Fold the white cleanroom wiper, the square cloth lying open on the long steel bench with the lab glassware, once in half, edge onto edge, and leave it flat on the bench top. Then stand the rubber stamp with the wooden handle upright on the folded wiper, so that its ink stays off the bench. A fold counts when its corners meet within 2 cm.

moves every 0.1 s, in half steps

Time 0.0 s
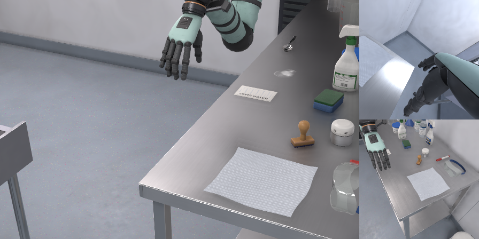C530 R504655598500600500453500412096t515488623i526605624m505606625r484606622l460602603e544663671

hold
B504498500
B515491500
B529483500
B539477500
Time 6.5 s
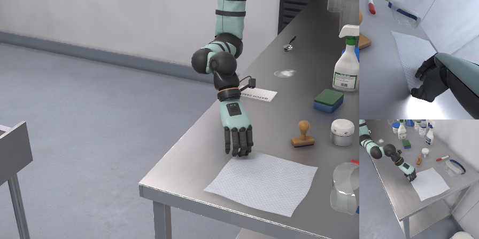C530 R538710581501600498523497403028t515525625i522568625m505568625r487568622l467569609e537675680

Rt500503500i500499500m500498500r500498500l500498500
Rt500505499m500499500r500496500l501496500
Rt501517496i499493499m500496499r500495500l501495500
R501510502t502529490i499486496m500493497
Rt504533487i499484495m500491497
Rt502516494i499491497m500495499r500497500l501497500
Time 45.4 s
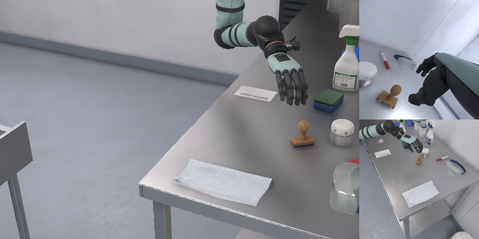C530 R576680593510591459524458412057t515511625i524583626m505583625r486583622l464584610e541677709

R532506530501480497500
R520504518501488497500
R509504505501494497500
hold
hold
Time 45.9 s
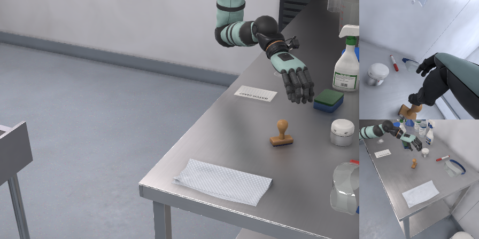C530 R580681596514591461530458414057t515511625i524583626m505583625r486583622l464584610e542676712

hold
R482514499500504500500i500499500m500499500r500499500l500499500
R464530495500508500500t500501500r500498500
R453542495500510500500t500504500l500498500
R451548492500512500500t501509500i500497500m500498500
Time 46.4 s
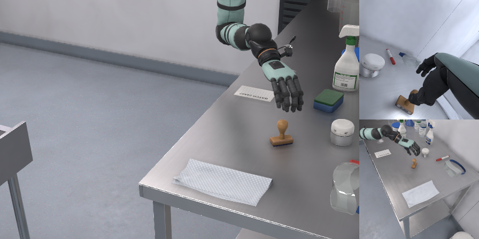C530 R572688595512591460525458413055t515513625i524582626m505582625r486582622l464583610e542676716

R463550489t500501500i500499500m500499500
R481546484498504501500
R493538483
R501532487
R501518491
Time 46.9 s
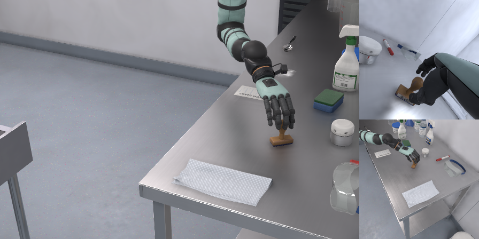C530 R568699592511591459522458412053t515513625i524581626m505581625r486582622l465582610e543676717

R501504497
hold
Rt500501500i500498500m500498500r500498500l500499500
Rt500504500i500495500m500495500r500495500l501496500
hold
Rt500504500i500495500m500495500r500495500l501496500
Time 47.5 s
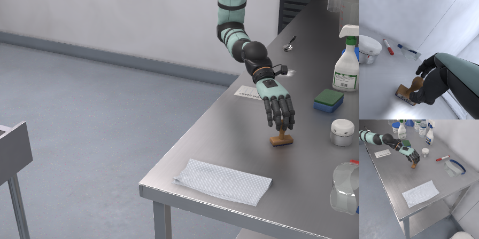C530 R568699592511591459522458412046t515516625i523577626m505577625r487577622l465578610e543676716

Rt500504500i499494500m500495500r500495500l501496500
Rt500504500i499494500m500495500r500495500
Rt500504500i499494500m500495500r500495500l501496500
Rt500505500i499494500m500495500r500495500l501496500
Rt500505500i499494500m500495500r500495500l501496500
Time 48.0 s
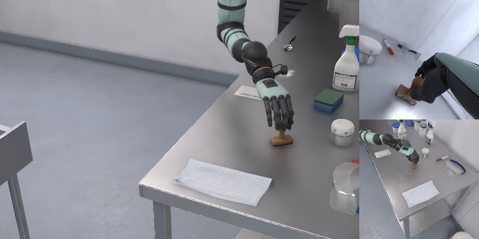C530 R568699592511591459522458412032t515522625i522568626m505569625r487570622l467573610e543676716

Rt500505500i499493500m500495500r500495500l501496500
Rt500505500i499493500m500495500r500494500l501496500
Rt500503499i500498499m500495500r500495500l501495500
R500498500t500501499m500498500r500494500l501495500
R500486500t501509498i499493498m500499499r501494500l502493500
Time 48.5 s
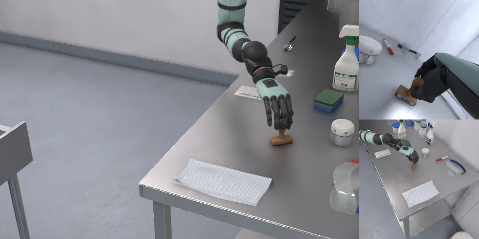C530 R568698592511591459523458412026t515523624i522564625m505565626r488562622l468566610e543676716

R500472500t501516497i499490498m500498499l502492500
R501458497
R500452500m500497499
R500458500
R498472501t503514496i499490497m500496498
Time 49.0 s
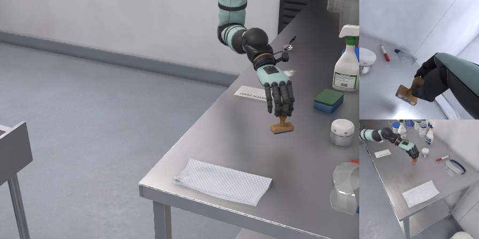C530 R568688592511591459522458412024t514526625i522564626m505565626r488558622l470559610e544676714

R499484498
hold
hold
Rt502515497i499489497
R497500499500502500500t502515496
R489500483500504500500t502516496
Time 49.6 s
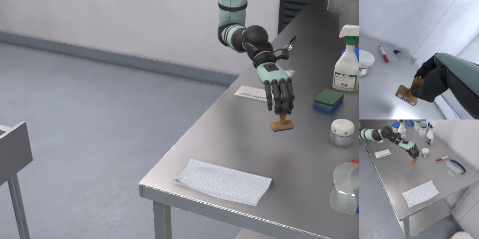C530 R568686591510591459522458412023t515526624i522563626m505565625r488558622l470558610e544676713

R478500466500506500500
R461498445500512500500m500496499
R450498434500516500500t503517495
R445498427500516500500t503518495i499488496m500495498
R440500427500516500500
